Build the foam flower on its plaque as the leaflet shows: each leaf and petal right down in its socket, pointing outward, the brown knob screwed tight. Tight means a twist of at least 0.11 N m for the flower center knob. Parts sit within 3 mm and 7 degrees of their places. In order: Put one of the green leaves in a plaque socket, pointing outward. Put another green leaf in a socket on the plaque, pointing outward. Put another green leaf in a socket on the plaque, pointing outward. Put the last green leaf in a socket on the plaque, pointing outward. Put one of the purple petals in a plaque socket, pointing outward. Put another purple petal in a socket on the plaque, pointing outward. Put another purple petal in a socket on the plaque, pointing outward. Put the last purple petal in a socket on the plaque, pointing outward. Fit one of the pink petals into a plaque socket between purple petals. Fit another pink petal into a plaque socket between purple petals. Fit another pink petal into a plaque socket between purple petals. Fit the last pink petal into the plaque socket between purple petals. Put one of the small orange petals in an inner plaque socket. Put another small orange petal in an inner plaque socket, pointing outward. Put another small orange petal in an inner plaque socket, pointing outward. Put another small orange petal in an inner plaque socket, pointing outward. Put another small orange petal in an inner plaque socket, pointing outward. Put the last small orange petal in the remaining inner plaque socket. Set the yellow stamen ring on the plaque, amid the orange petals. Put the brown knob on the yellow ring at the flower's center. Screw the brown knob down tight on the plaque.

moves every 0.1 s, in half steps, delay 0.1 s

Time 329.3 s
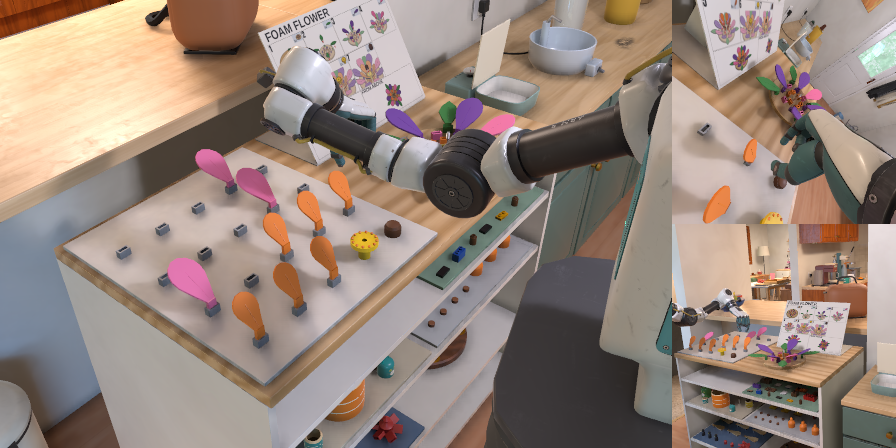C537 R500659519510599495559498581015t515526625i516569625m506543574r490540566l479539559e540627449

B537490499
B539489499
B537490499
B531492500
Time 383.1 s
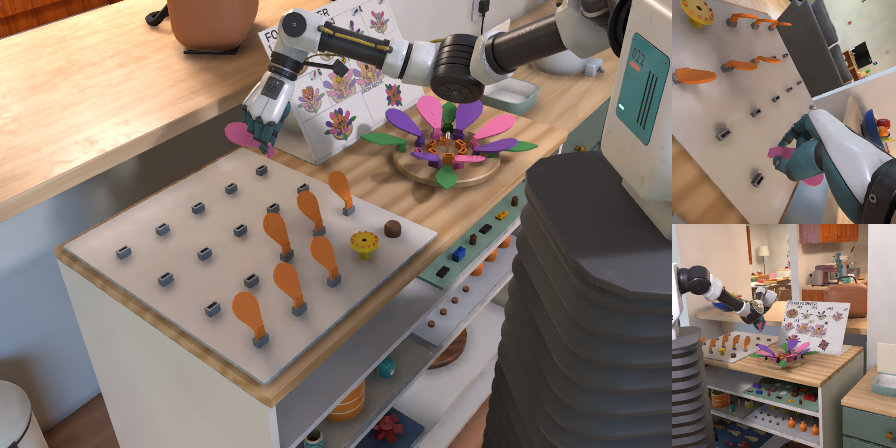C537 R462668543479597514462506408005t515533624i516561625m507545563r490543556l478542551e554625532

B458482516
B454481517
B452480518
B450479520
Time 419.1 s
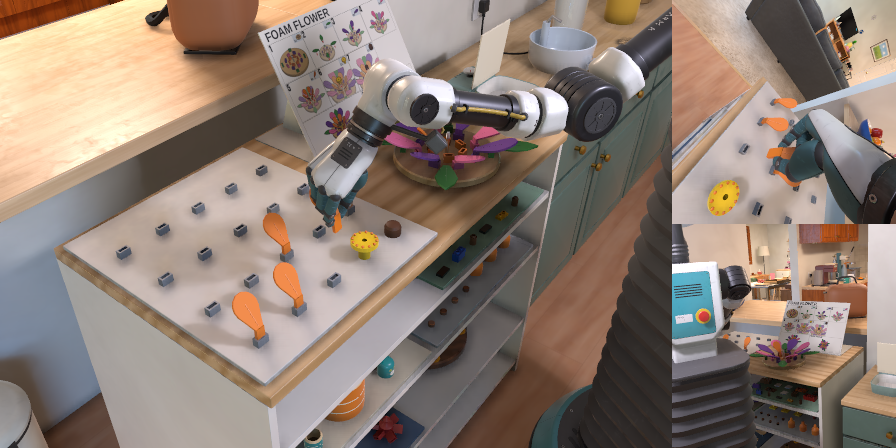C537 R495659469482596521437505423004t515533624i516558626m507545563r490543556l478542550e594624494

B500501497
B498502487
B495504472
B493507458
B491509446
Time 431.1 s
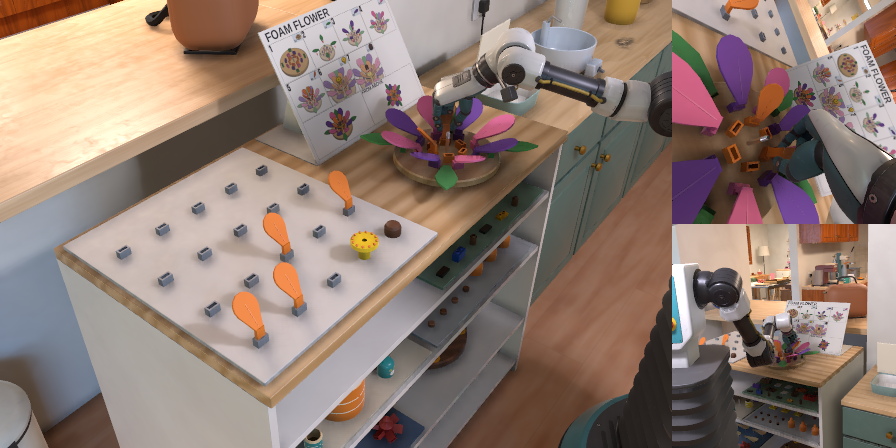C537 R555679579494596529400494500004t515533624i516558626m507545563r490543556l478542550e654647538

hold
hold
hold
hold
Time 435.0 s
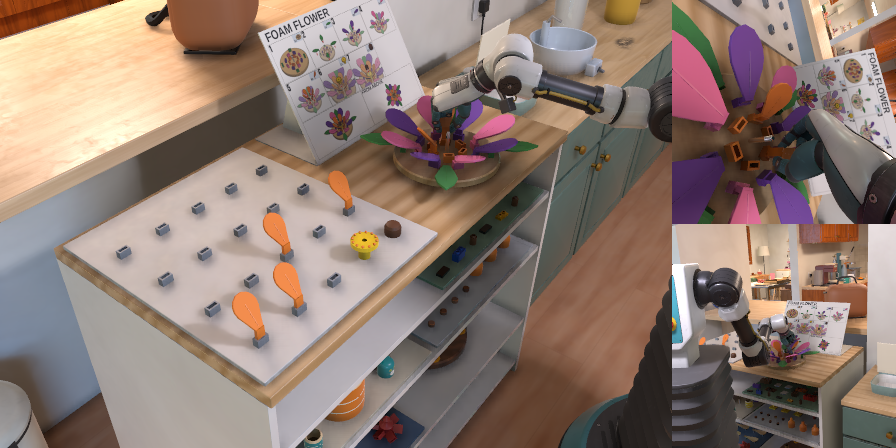C537 R555680579497592538400497498004t515532624i516558626m507545563r490543556l478542550e653647534

R504506494512500505500
R507510493510500505500
R502506496
R502506498502500502500
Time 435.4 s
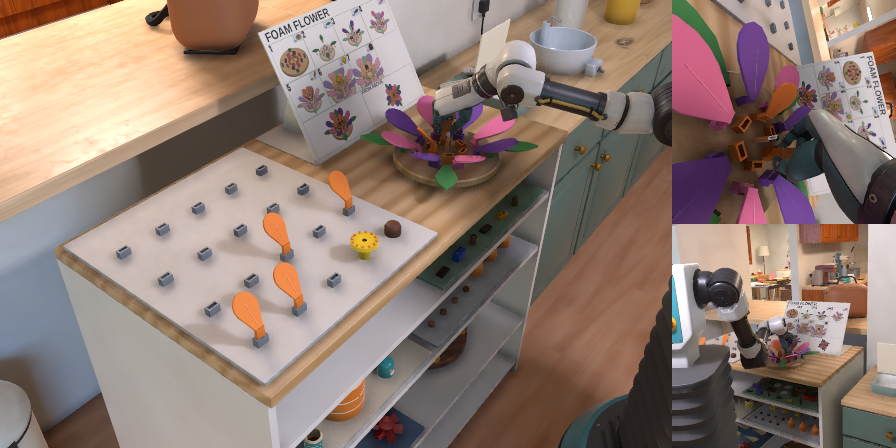C537 R555681579495590543400495498004t515532624i516558626m507545563r490543556l478542550e655649532

R502504498
hold
hold
hold
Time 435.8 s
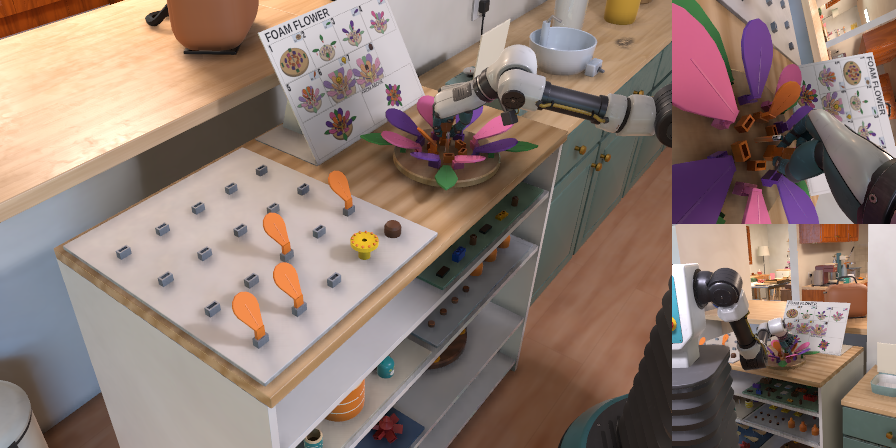C537 R555682579494590543400494498004t515533624i516558626m507545563r490543556l478542550e655649532

hold
R500498498
R498496498t501514496i502485494
Rt501505499i501495499
Rt500499500i500501500
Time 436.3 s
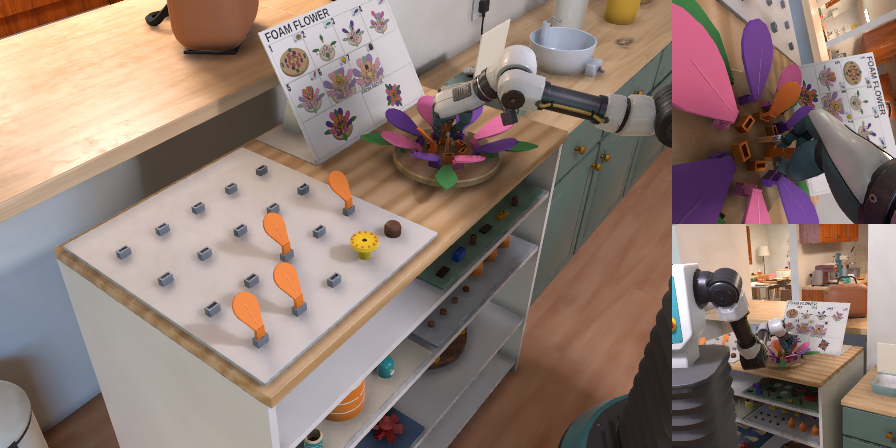C537 R555682579494590543400494498004t515532624i516558626m507545563r490543556l478542550e655649532

Rt500497500i500504500
R500496500t500496500i499505500
Rt500496500i499507500m500499505r500498504l500499503
Ri499505500m500499504
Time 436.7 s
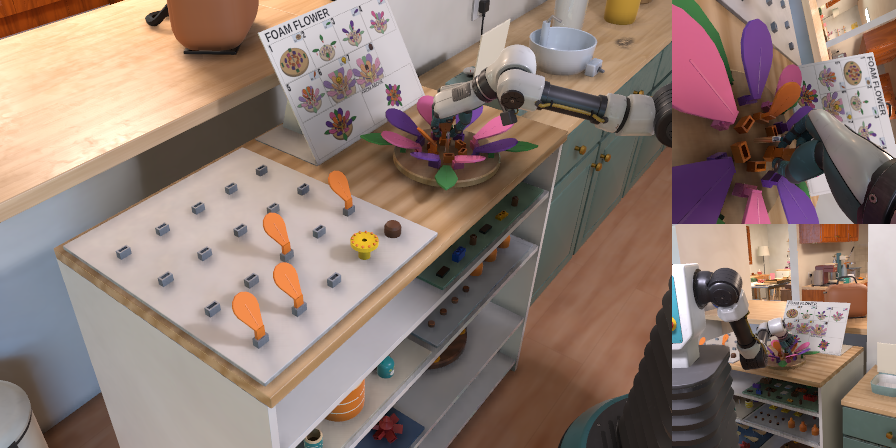C537 R555682579494590543400494498009t515529624i516561626m507545563r490543556l478542550e655649532

Rt500501500m499499508r500498507l501498506
Ri500500499r500500504l501499503
R502496496m499501504r500500502
R502494494i500499500m500500502r500500502l500500502
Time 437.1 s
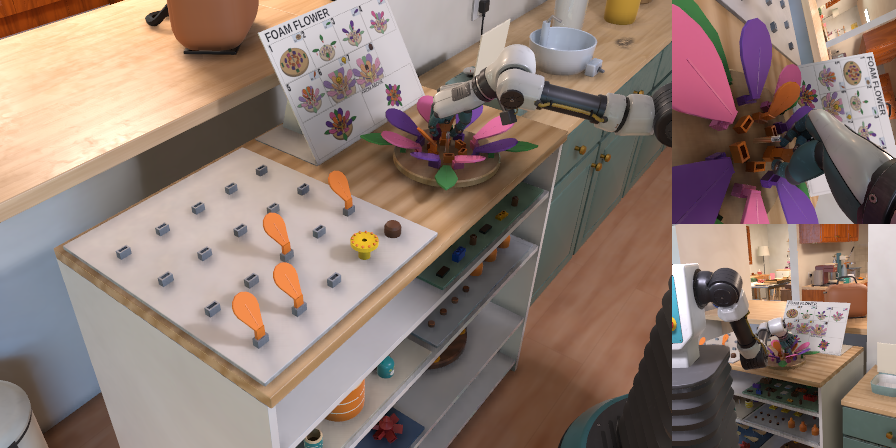C537 R555682579494590543400494498012t515528624i515566626m506543570r490541562l479539556e655649532

R501480488m500500502
R501464482t500497500i500503500m500500502r500500502
R500448476m500500502r500500502l500500502
R498436474i500502500
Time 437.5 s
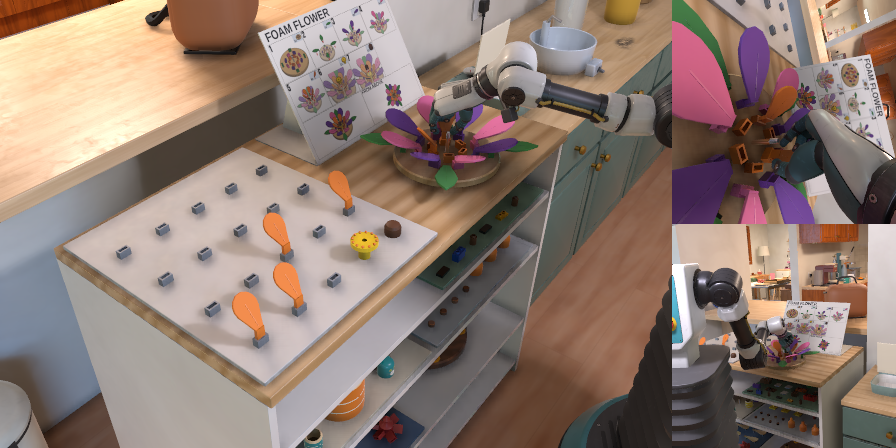C537 R555680578494590543400494498011t515528624i515566626m506543573r490541564l478539558e654649531

R496420476m500500501r500499501l501500501
R492414481498498500500r500499501
R481428506494494498500
R475450534494492496500
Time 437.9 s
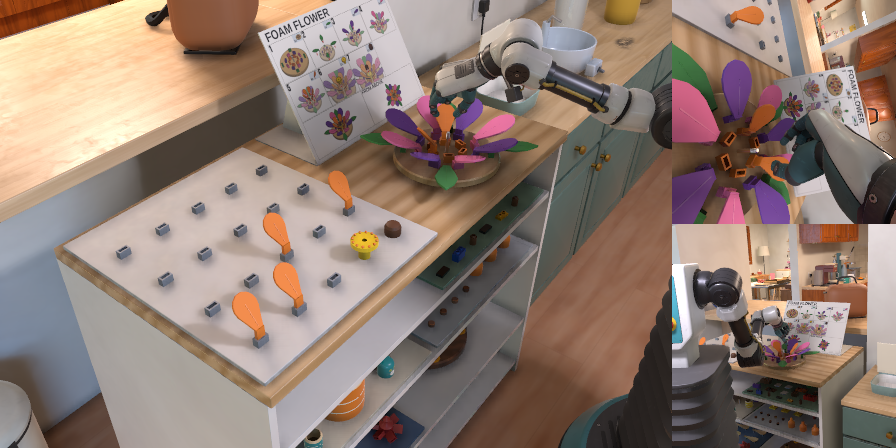C537 R554665573493590543400494497016t515526624i515568626m506543574r490540566l479539559e651647529

R474472548494494496500
R478488544494496498500
R488496525
R497496508498498500500
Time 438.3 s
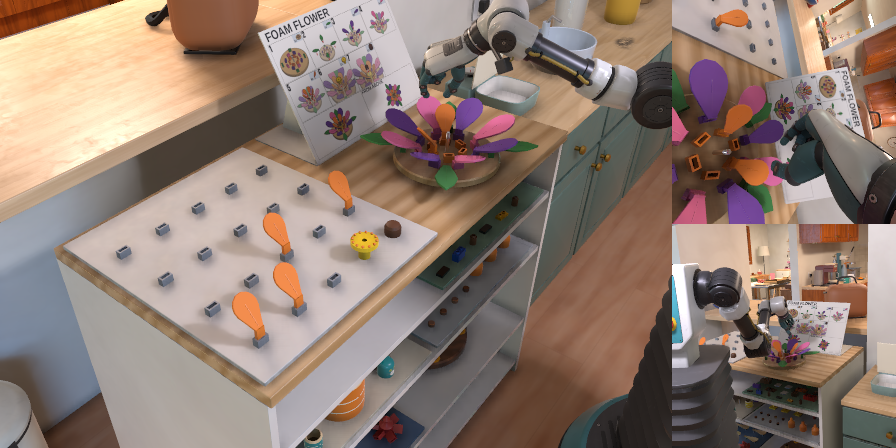C537 R549659580494592539400497494016t515525624i515568626m506543574r490540566l479539559e644640537

hold
hold
hold
hold
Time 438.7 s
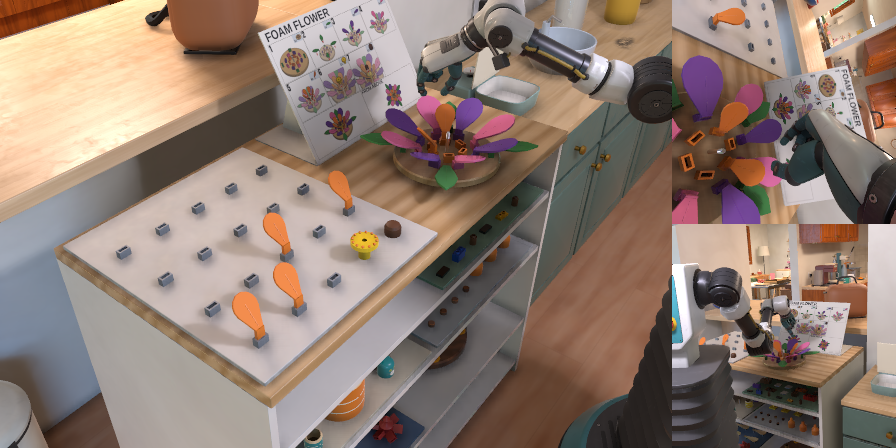C537 R548659582494592538400497492016t515525624i515568626m506543574r490540566l479539559e643639538

hold
R500500498
hold
hold
hold
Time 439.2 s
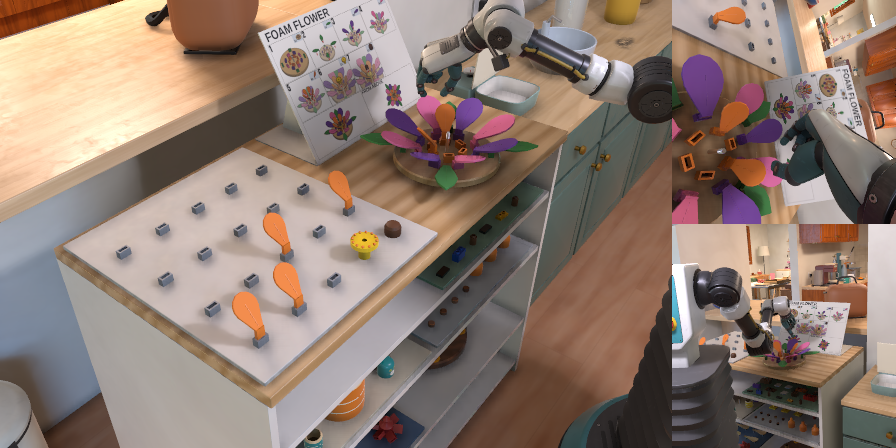C537 R548660582494592538400497493016t515525624i515568626m506543574r490540566l479539559e643639538

hold
B502501506
B506502516
B511503528
B515504539
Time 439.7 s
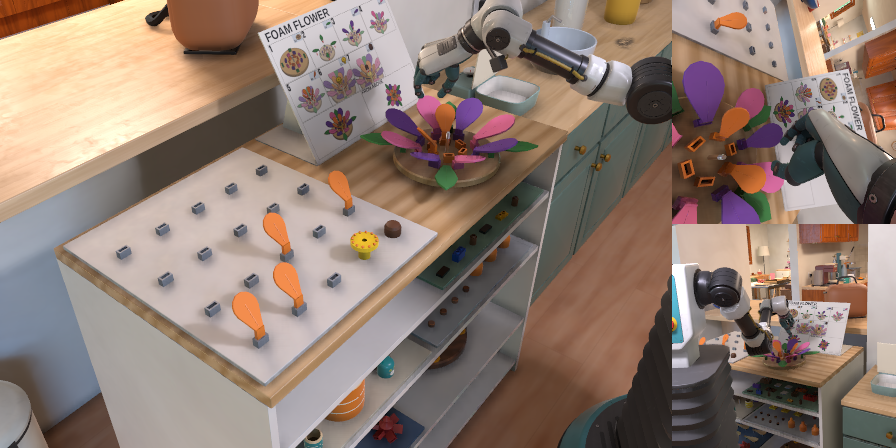C537 R545659579493592538401497490016t515525624i515568626m506543574r490540566l479539559e641639537

B518505549
B521506558
B524508566
B527509571
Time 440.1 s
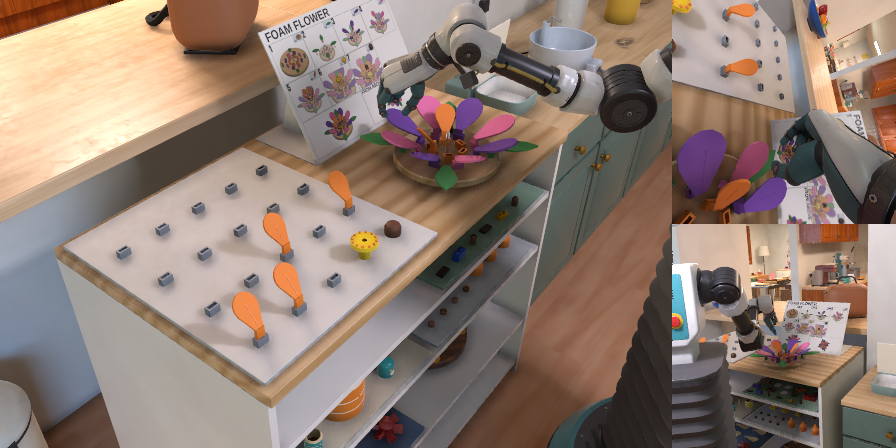C537 R522660556488592536403497476016t515525624i515568626m506543574r490540566l479539559e624639528

R502496496 B528509576
B528509578
B529510579
B528509576
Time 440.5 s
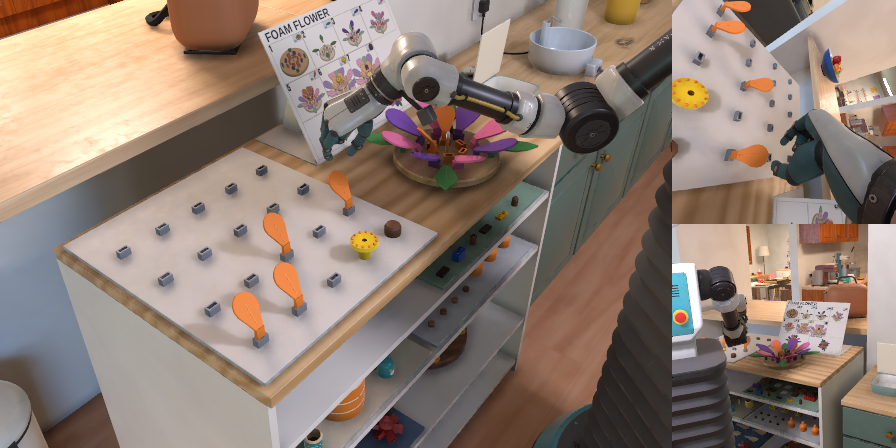C537 R495660514480592533411497455016t515525624i515568626m506543574r490540566l479539559e600639509

B527509574
B525508569
B523507562
B520506554
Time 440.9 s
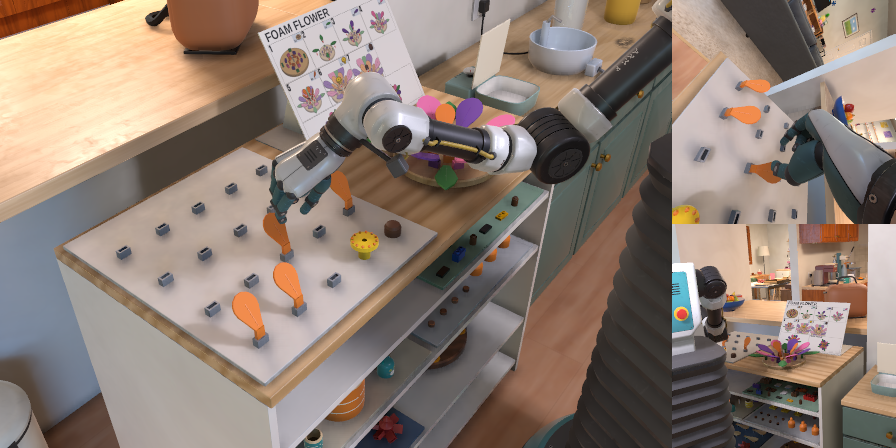C537 R478660468474592528422497437016t515525624i515568626m506543574r490540566l479539559e582640486

B517505545
B513504534
B508502522
B503501510
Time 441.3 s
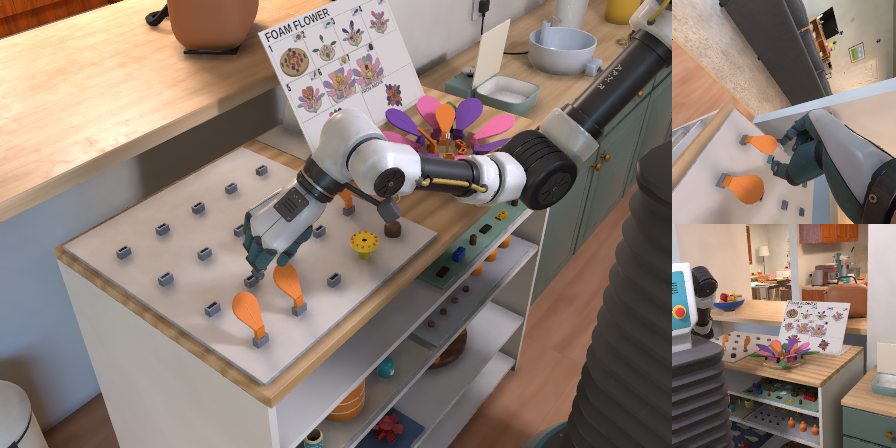C537 R473660439470592524431497427016t515525624i515568626m506543574r490540566l479539559e573640470

hold
hold
hold
hold
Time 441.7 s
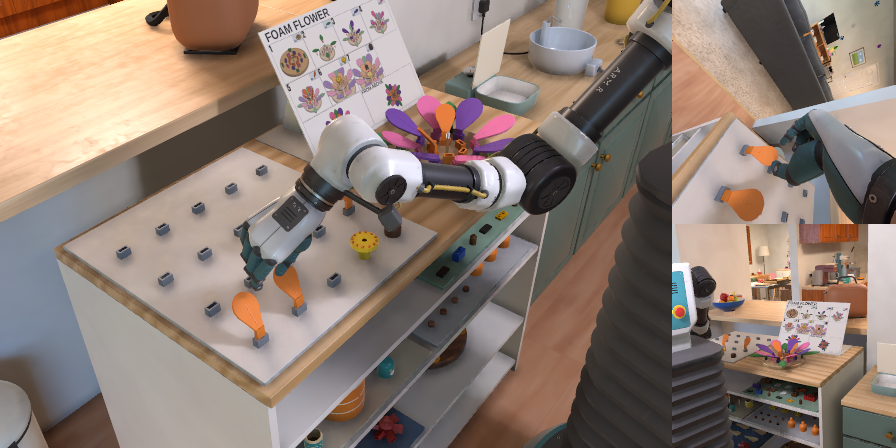C537 R473659434469592523433497426016t515525624i515568626m506543574r490540566l479539559e572640468

R484492497497496492500
R470490500493492485500
R468516501491492485500
R480552500495494490500
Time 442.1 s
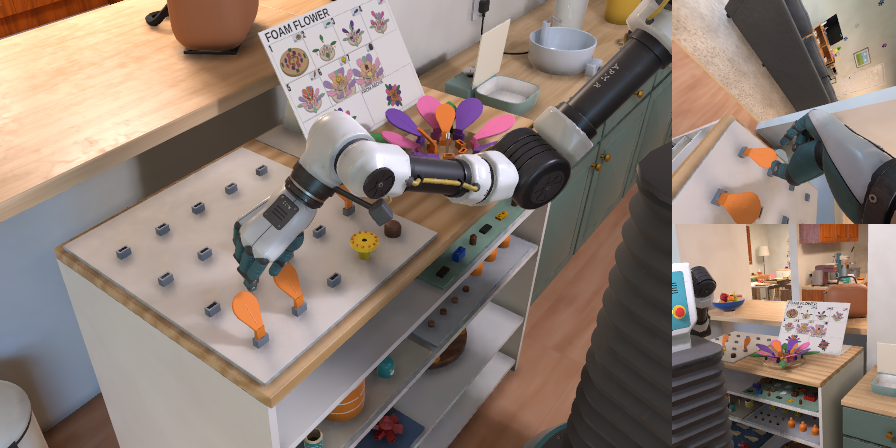C537 R469659433473594521435498424016t515525624i515568626m506543574r490540566l479539559e568636468

R492570499497498494500
R498562498
R504550498
R504536498
